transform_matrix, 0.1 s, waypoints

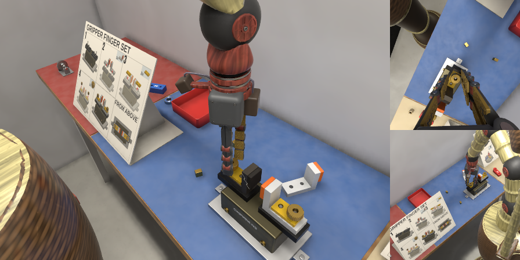R 427 -253 144, 0 0 -100, 96 28 0, 35. Camera 100 -436 554, 58 47 -66, 57 -82 -9
matrix: -0.283 0.959 -0.001 0.427 0.959 0.283 -0.002 -0.253 -0.001 -0.002 -1.000 0.144; gripper: 0.035

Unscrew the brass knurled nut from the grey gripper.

matrix: 0.421 0.907 -0.004 0.428 0.907 -0.421 0.002 -0.254 0.000 -0.004 -1.000 0.143
